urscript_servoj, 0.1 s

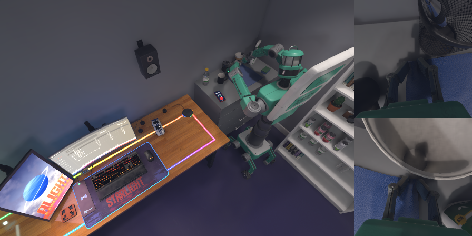R joints 113 -9 -12 69 48 -19 -41, 735 -266 126, 50 6 -86, 11 -99 0, 23. L joints 99 -14 44 49 -81 -53 81, 701 -9 126, 48 12 -87, 25 -97 1, 23. Torso joints 315. Base. Camera -497 1150 1581, 52 -22 -82, -47 -88 -6
servoj([1.9717, -0.1529, -0.2044, 1.2109, 0.8386, -0.3259, -0.7233]) # right
rq_move(205) # right
servoj([1.7273, -0.2387, 0.7710, 0.8469, -1.4190, -0.9230, 1.4083]) # left
rq_move(204) # left
set_torso([0.315])
set_base([0.000, 0.000, 0.0000])

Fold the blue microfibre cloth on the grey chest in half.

servoj([1.9605, -0.1696, -0.2149, 1.2016, 0.8374, -0.3256, -0.7067]) # right
rq_move(227) # right
servoj([1.7057, -0.2587, 0.7679, 0.8052, -1.4141, -0.9346, 1.3897]) # left
rq_move(226) # left
